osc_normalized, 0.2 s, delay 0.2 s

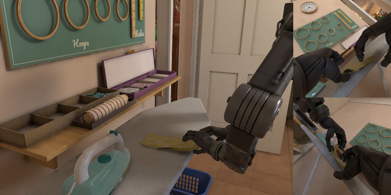R 338 132 881, 58 50 -64, 43 49 76, 39, tips 13 13 104, 18 65 105, 4 66 105, -10 66 102, -23 67 92. L 360 204 913, 71 -28 -64, -60 24 -77, 38, tips 13 -13 104, 18 -64 105, 3 -65 105, -10 -65 103, -23 -67 92. Base. Camera 79 1016 1366, 48 -82 -30, -86 -50 0

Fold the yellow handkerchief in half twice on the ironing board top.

[0.000, 0.000, 0.000, 0.000, 0.000, 0.000, 0.02, 0.000, 0.000, 0.000, 0.000, 0.000, 0.000, 0.000, 0.000, 0.000, 0.000, 0.000, 0.000, 0.000, 0.000, 0.000, -0.021, 0.014, -0.033, 0.000, 0.000, 0.000, 0.49, 0.000, 0.017, 0.000, 0.000, -0.006, 0.001, 0.000, -0.002, 0.001, 0.000, 0.005, -0.006, 0.000, -0.004, 0.000, 0.000, 0.000, 0.000]
